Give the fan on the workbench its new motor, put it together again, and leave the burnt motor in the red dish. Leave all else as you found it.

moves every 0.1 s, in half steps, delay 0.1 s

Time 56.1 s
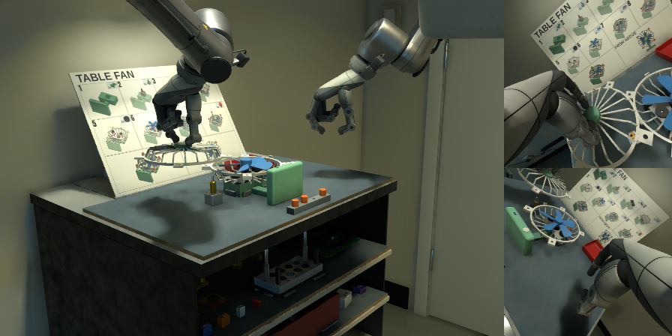C514 R547557550500600500405500531016t516528622i518573624m507547580r489544571e636448555 L464552506500600500573500432014t516470622i518429624m507451569r489453561e444453423

L441540455t501489497i502511496e485524451
L465564473t501488496i502512495e498546486
L484576488t501488496e504556501
L495572494t501488496e508558509
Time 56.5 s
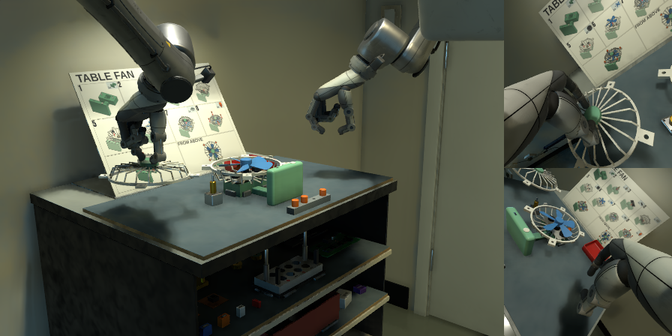C514 R547557550500600500405500531016t516528622i518573624m507547580r489544571e636448555 L450561496500600500573500432014t516470622i518429624m507451568r489453560e440457412

L501558496t501488496e508550509
L502538497t501488496e506534505
L502526497t501490497i502510496e507526508
L501520498t500493498i501507497
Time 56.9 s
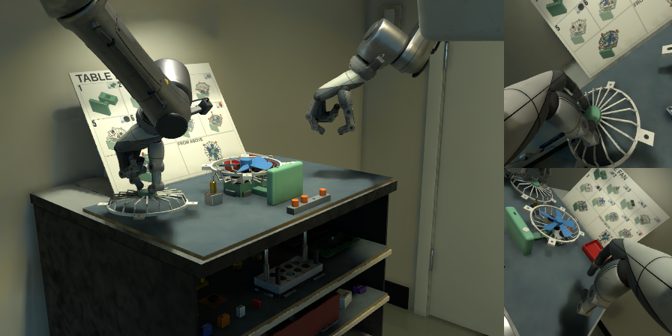C514 R547557550500600500405500531016t516528622i518573624m507547580r489544571e636448555 L450573495500600500573500432014t516470622i518429624m507451568r489453560e442467413

Lt500495499i500506498
L501502498t500495499
Lt500494498i501505498m500500501r500500501
Lt500494498
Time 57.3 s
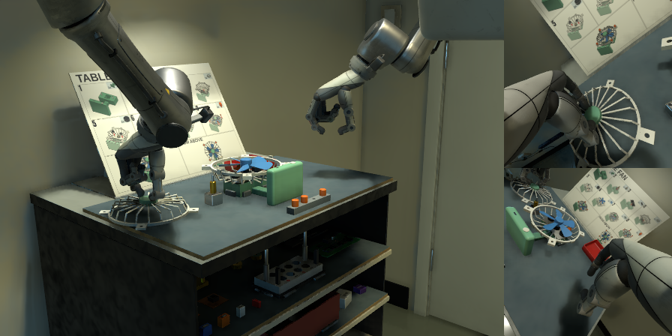C514 R547557550500600500405500531016t516528622i518573624m507547580r489544571e636448555 L450576495500600500573500432014t516470622i518429623m507451568r489453561e442469413

R500496497t500499500i500502500
R494490495500502500500t499495500i499505500
R486484492500504500500i499505500
R477486487500508500500
R467492484500512500500t500499500
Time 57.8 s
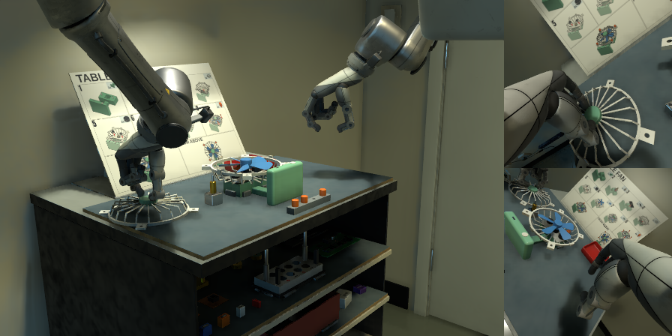C514 R545555550500600500405500532021t515524622i517577624m507547580r489544571e634447555 L450576495500600500573500432014t516470622i518429623m507451569r489453561e442470413

R453496479500516500500
R439498471500518500500
R420498463501520498500e400508499
R403496458503520500500e382506492
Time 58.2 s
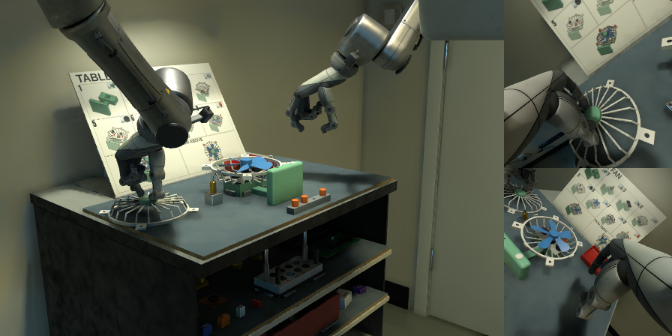C514 R533554545500600499410500544023t515523622i517578624m507547580r489544571e624447556 L450576495500600500573500432014t516470622i518429623m507451569r489453561e442470413

R394496454503520500500e375508485
R395498452502520501500e379510477
R408498459502520501500
R424498467502518501500
